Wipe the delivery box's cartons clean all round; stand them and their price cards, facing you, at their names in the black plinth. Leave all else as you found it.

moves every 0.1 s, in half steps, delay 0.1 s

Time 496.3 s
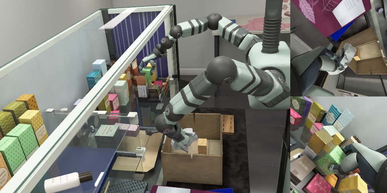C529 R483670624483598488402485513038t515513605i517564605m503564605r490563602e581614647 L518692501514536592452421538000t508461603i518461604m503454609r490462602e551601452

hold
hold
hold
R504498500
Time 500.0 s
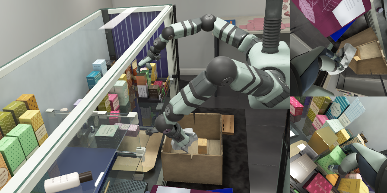C529 R479674623499600495401499514038t515513605i517564605m503564605r490563602e571612636 L518692501514536592452421538000t508461603i518461604m503454609r490462602e551601452

Rt501532490i500482496r500496499
Rt500516497i500491499m500495499r500498500
Rt500499500i499500500m500500501r500501500
Ri500501500m500501500
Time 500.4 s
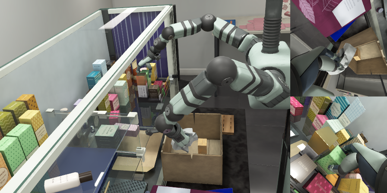C529 R479674623499600495401499514039t515513605i517565606m503564605r490563603e571612636 L518692501514536592452421538000t508461603i518461604m503454609r490462602e551601452

Rr500501500
Rt500501500i500501500m500501500r500501500
Rt500500499i500501500m500502500r500502500
Rt500496500i500505500m500506500r500506500
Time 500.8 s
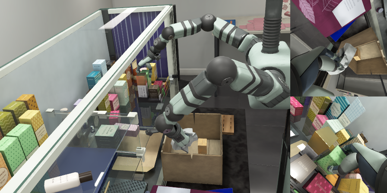C529 R479674623499600495401499514043t515510605i517567606m503565606r490564602e572612636 L518692501514536592452421538000t508461603i518461604m503454609r490462602e551601452

Rt499493500i500509500m500508500r500508500
Rt498491500i500510500m500510500r500510500
Rt498495500i500506500m501506500
Ri500501500
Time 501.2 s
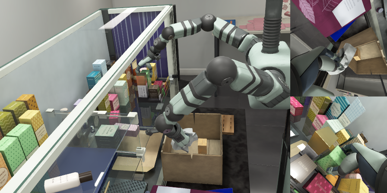C529 R479674623499600495401499514060t514503604i517576606m503575606r490574603e571612636 L518692501514536592452421538000t508461603i518461604m503454609r490462602e551601452

Rt499500500
R504496500500500502500
R504488500500500504500
R504476500501500510500
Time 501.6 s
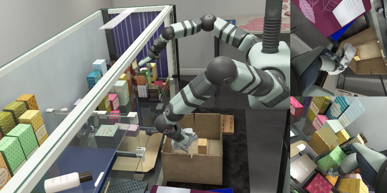C529 R479673623497600495401498514061t513502604i517576606m504576606r489576603e572612637 L518692501514536592452421538000t508461603i518461604m503454609r490462602e551601452

R506464500501502516500
R518462499503502520500
R536464493503500520500
R555474488501500516500
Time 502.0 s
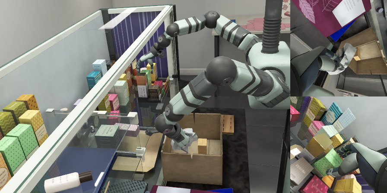C529 R482666622484599498402484514061t513502604i517576606m504576606r489576603e580609643 L518692501514536592452421538000t508461603i518461604m503454609r490462602e551601452

R573486485501500512500
R589498481500500506500e553506540
R597508479e551510536
R599516477e548510531
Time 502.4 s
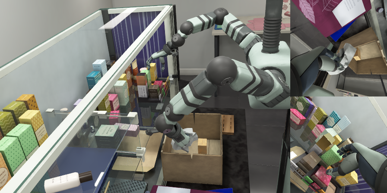C529 R500665618478597498403478514061t513502604i517576606m504576606r490576603e593610652 L518692501514536592452421538000t508461603i518461604m503454609r490462602e551601452

R599520477
R590524475
R578532472500502496500
R558544464501504492500
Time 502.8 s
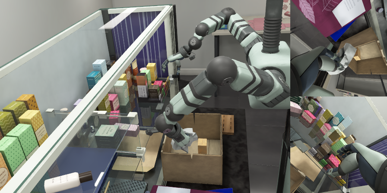C529 R520671613478598498403479515061t513502604i517576606m504576606r490576603e601611656 L518692501514536592452421538000t508461603i518461604m503454609r490462602e551601452

R535556455503504490500
R516568449503506488500
R504576444503506486500
R504578440503504488500e401506429
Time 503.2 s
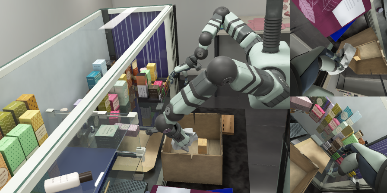C529 R524685602487599501403487519061t513502604i517576606m504576606r490576603e585607645 L518692501514536592452421538000t508461603i518461604m503454609r490462602e551601452

R507578437501504490500
R514576439499502492500
R520572438500500494500
R526570438500500496500
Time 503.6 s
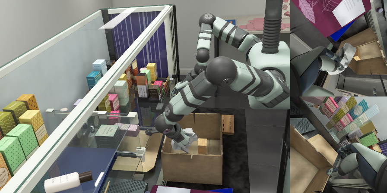C529 R527703588494600502402494520061t513502604i517576606m504576606r490576603e566612628 L518692501514536592452421538000t508461603i518461604m503454609r490462602e551601452

R529570436498498496500
R535568433496496496500e449558430
R539564435494496496500
R544562441494496496500
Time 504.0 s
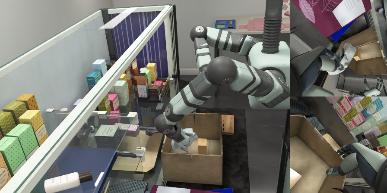C529 R534718573497600498402498518061t513502604i517576606m504576606r490576603e554623611 L518692501514536592452421538000t508461603i518461604m503454609r490462602e551601452

R548564446494496498500e475542410
R551566456496496498500e481550409
R550566466
R543562479
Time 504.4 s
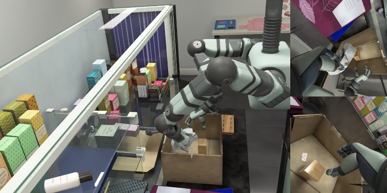C529 R544733562499600495401500516061t513502604i517576606m504576606r490576603e549636592 L518692501514536592452421538000t508461603i518461604m503454609r490462602e551601452

R535554491498500500500
R524540498
R512526501
R504512500
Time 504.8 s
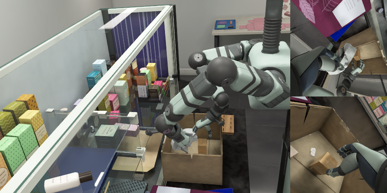C529 R549743560499600494401500516061t513502604i517576606m504576606r490576603e550645586 L518692501514536592452421538000t508461603i518461604m503454609r490462602e551601452

R502504500
R504500502
hold
hold
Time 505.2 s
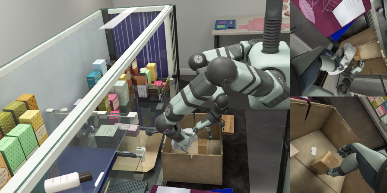C529 R549743560499600495401500516061t513502604i517576606m504576606r490576603e550646586 L518692501514536592452421538000t508461603i518461604m503454609r490462602e551601452

hold
hold
hold
R502498502
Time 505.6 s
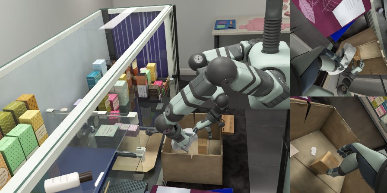C529 R549743560499600495401500516061t513502604i517576606m504576606r490576603e550646586 L518692501514536592452421538000t508461603i518461604m503454609r490462602e551601452

hold
hold
R504500502
R504506502
R502514504500498500500
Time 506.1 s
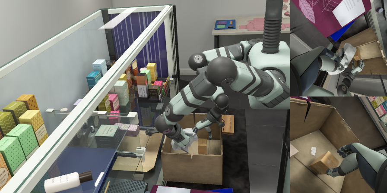C529 R549744561499600495401500516061t513502604i517576606m504576606r490576603e550646586 L518692501514536592452421538000t508461603i518461604m503454609r490462602e551601452

R502522504
R502528502
R502530500
R502528500
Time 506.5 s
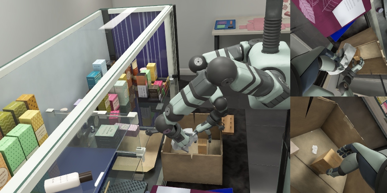C529 R549750561499600495401500515061t513502604i517576606m504576606r490576603e550650587 L518692501514536592452421538000t508461603i518461604m503454609r490462602e551601452

R504528500
R504526500
R502522502
R502514502
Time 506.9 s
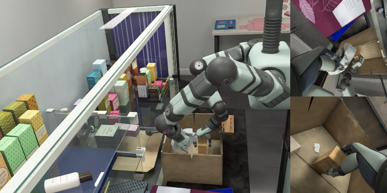C529 R549756561499600495401500515061t513502604i517576606m504576606r490576603e551655587 L518692501514536592452421538000t508461603i518461604m503454609r490462602e551601452

R502506500
hold
hold
R504498502
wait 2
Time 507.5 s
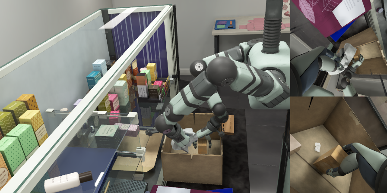C529 R549757561499600495401500515061t513502604i517576606m504576606r490576603e551655587 L518692501514536592452421538000t508461603i518461604m503454609r490462602e551601452

hold
Rt500502500m500499500r500499500
Rt500505500i500497500m500495500r500496500
Rt500505500
Rt500505500i500497500m500495500r500496500
Rt500505500i501497500m500495500r500495500
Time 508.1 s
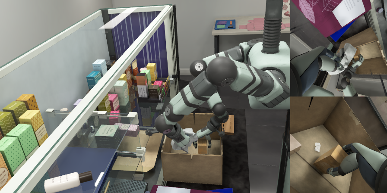C529 R549757561499600495401500515054t513506604i517574606m504572606r490573603e551655587 L518692501514536592452421538000t508461603i518461604m503454609r490462602e551601452

Rt500505500i501497500m500495500
Rt500504500i500497500m500494500r500495500
Rt500504500i500496500m500494500r500495500
Rt500504500i500496500m500499499r500495500
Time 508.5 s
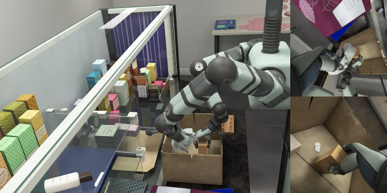C529 R549757561499600495401500515045t513511604i518570606m504567606r490567603e551655587 L518692501514536592452421538000t508461603i518461604m503454609r490462602e551601452

Rt500499500i500496500r500494500
Ri500495500r500499500
Ri500495500
Ri500497500
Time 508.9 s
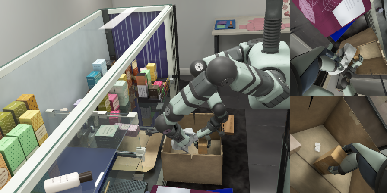C529 R549757561499600495401500515044t513509605i518565606m504566605r489564603e551655587 L518692501514536592452421538000t508461603i518461604m503454609r490462602e551601452

Rt500513499i500494499m500497500r500498499
Rt501524496i499489498m500494499r500496499
Rt502532492i499483496m500492498r500495499
hold
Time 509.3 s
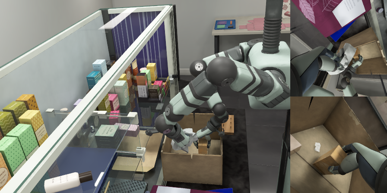C529 R549757561499600495401500515040t513512605i517564606m504564605r489564602e551655587 L518692501514536592452421538000t508461603i518461604m503454609r490462602e551601452

R502492502t502531491i500480495m500490498
R500480502r501495499
R496462502m500491498
R490444503
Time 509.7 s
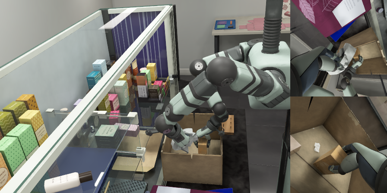C529 R549754561499600495401500515038t513513605i518564606m503564605r489563602e550652587 L518692501514536592452421538000t508461603i518461604m503454609r490462602e551601452

R484424505
R478410506e496420528
R474404506e501414536
R473404508 L505498508498498500500
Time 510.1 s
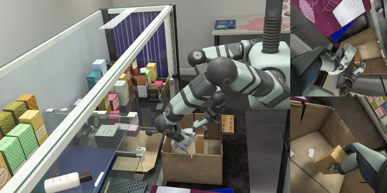C529 R544737562499600495401500515038t513513605i518564606m503564605r490563602e549635592 L518692501514536592452421538000t508461603i518461604m503454609r490462602e551601452

R471406510498504498500 L508498522494496498500
R473412510496508496500 L511500539488494499500
R475430514491520489500 L517500563482492497500
R477450520483534481500 L522498583478488496500
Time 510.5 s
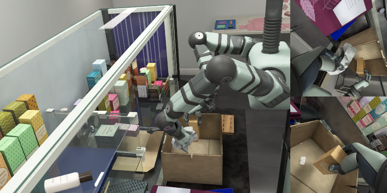C529 R537717564501600493402503520038t513513605i518564606m503564605r490563602e554617603 L519693507511542590449424541000t508461603i518461604m503454609r490462602e550599457

R478468522474548476500e522488577 L529496596472484500500
R478480522468560468500 L535490600470484504500
R475480520461564465500 L541480597471482510500e508458578
R473470514457564463500 L545470591471480516500
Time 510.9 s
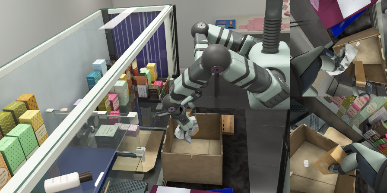C529 R532710567515594468420530552038t513513605i518564606m503564605r490563602e559616620 L526692527501560580445433550000t507461603i518461604m503454609r490462602e550592471

R475460510455558465500 L544462583476478524500
R474454506458550469500 L539462573482480529500
R476458502464540475500 L525476564488484527500
R482466499473528482500 L508494556491488521500
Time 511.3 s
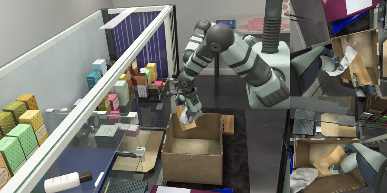C529 R526701568515573433458566563038t513513605i518564606m503564605r490563602e565618632 L534685545477570568450432554000t507461603i518461604m503454609r490462602e558582487

R488480499485514489500 L495514544497492512500
R496492498494506496500 L489528535
R500496496 L489526521500500502500
L495518510
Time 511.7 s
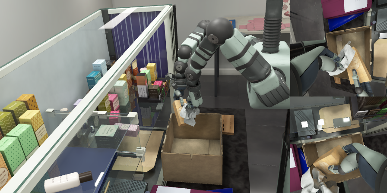C529 R523697568512564424469575559038t513513605i518564606m503564605r490563602e567619634 L532689554469570564453430553000t507461603i518461604m503454609r490462602e556585497

L500508504
hold
hold
hold
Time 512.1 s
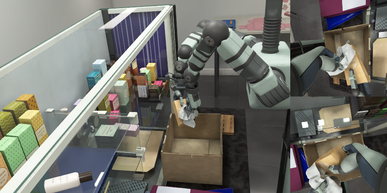C529 R523697568512565425469575559038t513513605i518564606m503564605r490563602e567619634 L532691556468570564453430553000t507461603i518461604m503454609r490462602e555586499

Rt500530491
hold
R502500498
R502500496
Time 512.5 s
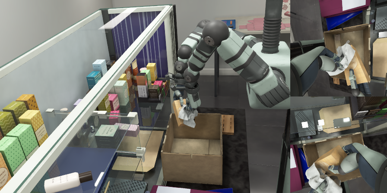C529 R523697568512565425469575559038t513513605i518564606m503564605r490563602e567619634 L531691555468570564453430553000t507461603i518461604m503454609r490462602e555586499

L502498498
hold
L502498498
hold
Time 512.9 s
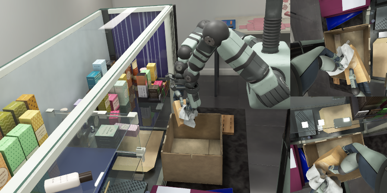C529 R523697568512565425469575559038t513513605i518564606m503564605r490563602e566619634 L531691555468570564453430553000t507461603i518461604m503454609r490462602e555586498

hold
hold
hold
hold
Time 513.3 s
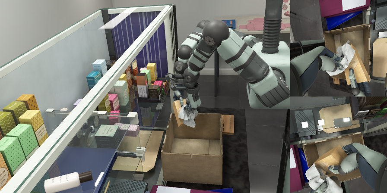C529 R523697568512565425469575559038t513513605i518564606m503564605r490563602e566619634 L531691555468570564453430553000t507461603i518461604m503454609r490462602e555585498

hold
hold
hold
hold
R504498498
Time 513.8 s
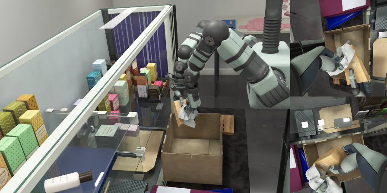C529 R523697568512565425469575559038t513513605i518564606m503564605r490563602e566619634 L531691555468570564453430553000t507461603i518461604m503454609r490462602e555585498

hold
L502500500
L500502500
L498504502500500498500
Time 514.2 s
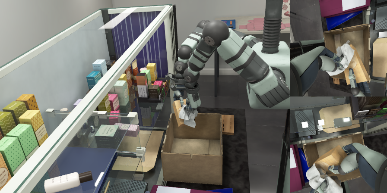C529 R523697568512565425469575559038t513513605i518564606m503564605r490563602e567619634 L531691556468570564453430553000t507461603i518461604m503454609r490462602e555586499

L498506504
L498506504502502498500
L498506504
L498506504
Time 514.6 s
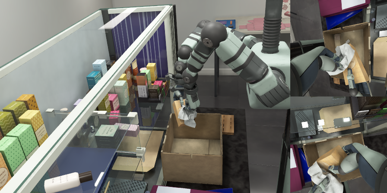C529 R523697568512565425469575559038t513513605i518564606m503564605r490563602e567619634 L530693557470570565452430553000t507461603i518461604m503454609r490462602e553587500

L498506504500502500500
L498506504
L498506504502500498500
Rt502530491m501490497r499496500 L498506504502500498500
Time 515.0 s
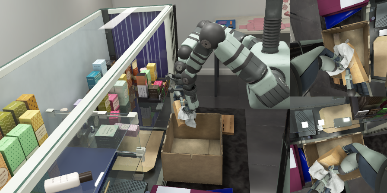C529 R523697568512565425469575559038t513513605i518564606m503564605r490563602e567619634 L530694558471570566452430553000t507461603i518461604m503454609r490462602e552589501

L498508502
L498508504500502500500
L504496498500500500500
R504496496r501494499
